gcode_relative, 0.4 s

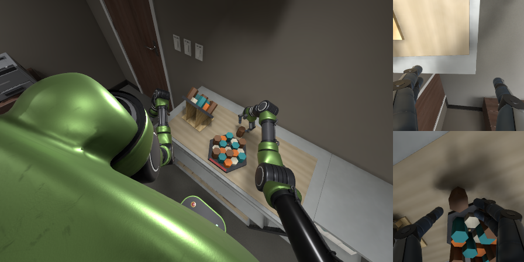R 682 116 126, -1 0 -100, -35 -94 0, 56, tips 0 -37 146, 12 36 147, -12 36 147. L 389 622 87, 15 19 -97, -98 18 -11, 126, tips 0 75 145, 12 -74 147, -12 -74 147. Base. Camera 90 46 849, 42 34 -84, 62 -78 0

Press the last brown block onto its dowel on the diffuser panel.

T1 G91 G1 X-0.2 Y0.0 Z-6.2 A-0.1 B0.1 C0.5 S55.7
